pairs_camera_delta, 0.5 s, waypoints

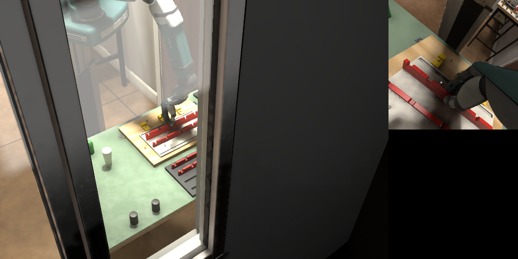R -101 -27 1878, 4 91 41, -62 -30 72, 4, tips 16 36 124, 24 55 125, 6 54 125. Base. Camera 1257, 1 -75 -66

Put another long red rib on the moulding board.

position x=-1 y=+1 z=+6 rotation rx=-0.1 ry=+0.1 rz=+0.1 grip=-4 thumb thumb_x=+0 thumb_y=+8 thumb_z=-3 index index_x=-1 index_y=-3 index_z=-1 middle middle_x=+0 middle_y=-5 middle_z=-3 | base forward=+0 left=+0 turn_left=+0.0
